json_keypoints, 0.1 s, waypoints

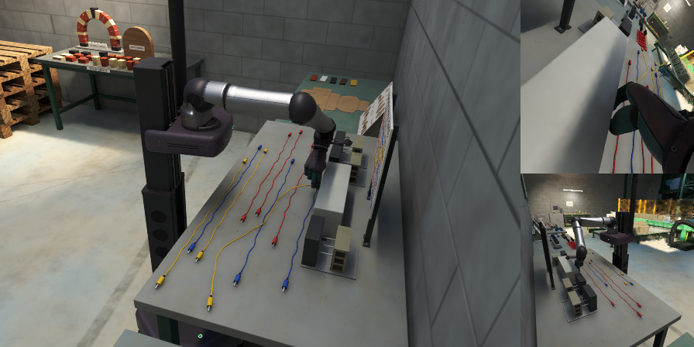R 499 103 53, -1 -1 -100, -21 -98 1, 7, tips 13 36 124, 23 59 126, 6 57 125, -10 43 56, -22 42 51. Base. Camera 400 -1215 855, -9 86 -51, 99 13 5
{"arm": {"points": [500.7, 103.5, 173.2, 502.3, 116.0, 53.1, 496.5, 89.4, 53.4], "thumb": [12.9, 35.7, 124.0], "index": [23.3, 59.3, 125.8], "middle": [6.3, 56.6, 125.0], "ring": [-10.5, 43.1, 55.8], "little": [-22.0, 41.6, 50.9]}, "base": [0.0, 0.0, 0.000]}

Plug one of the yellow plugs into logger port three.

{"arm": {"points": [508.5, 104.3, 174.6, 510.5, 113.3, 54.6, 506.2, 93.8, 54.7], "thumb": [16.8, 55.2, 117.0], "index": [21.7, 47.9, 121.7], "middle": [5.8, 47.6, 120.9], "ring": [-10.7, 43.4, 55.6], "little": [-21.6, 41.5, 50.8]}, "base": [0.6, -0.4, 0.000]}
